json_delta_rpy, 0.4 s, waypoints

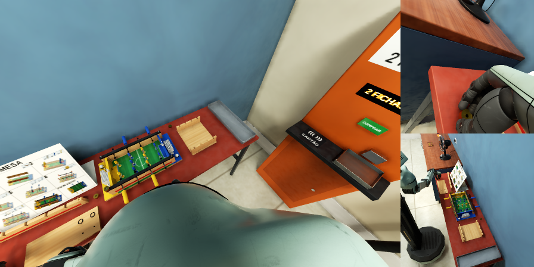R 265 766 21, 0 0 -100, 57 82 0, 16, tips 20 37 148, 31 71 149, 8 74 150, -13 52 68. Base. Head -23 54. Camera 98 -28 815, 55 -23 -80, -38 -92 0

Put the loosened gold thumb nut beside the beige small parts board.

{"arm": {"position": {"x": 1.0, "y": -0.9, "z": -4.4}, "rotation": {"roll": 0.0, "pitch": 0.0, "yaw": -0.5}, "grip": 0.16, "thumb": {"thumb_x": 0.1, "thumb_y": -1.6, "thumb_z": 0.0}, "index": {"index_x": 0.1, "index_y": 0.9, "index_z": -0.1}, "middle": {"middle_x": -0.2, "middle_y": 0.8, "middle_z": -0.2}, "ring": {"ring_x": 0.0, "ring_y": 0.1, "ring_z": 0.0}}}
